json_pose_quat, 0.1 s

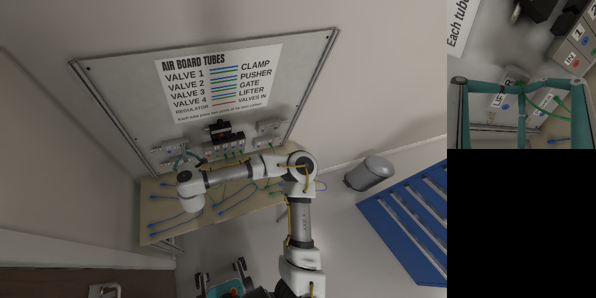R 704 20 250, 95 0 -31, -31 0 -95, 4, tips 0 -6 165, 8 6 166, -8 5 166. Base. Head -16 53. Camera 212 -27 866, 57 -17 -80, -28 -96 0
{"arm": {"position": [0.704, 0.020, 0.250], "rotation": [0.416, -0.572, 0.571, -0.418], "gripper": 0.004, "thumb": [0.000, -0.006, 0.165], "index": [0.008, 0.006, 0.166], "middle": [-0.008, 0.005, 0.166]}, "base": [0.000, 0.000, 0.000], "head": [-0.287, 0.930]}

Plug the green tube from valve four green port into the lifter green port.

{"arm": {"position": [0.709, 0.019, 0.249], "rotation": [0.414, -0.571, 0.573, -0.418], "gripper": 0.000, "thumb": [0.000, -0.012, 0.165], "index": [0.009, 0.006, 0.165], "middle": [-0.010, 0.005, 0.165]}, "head": [-0.288, 0.931]}
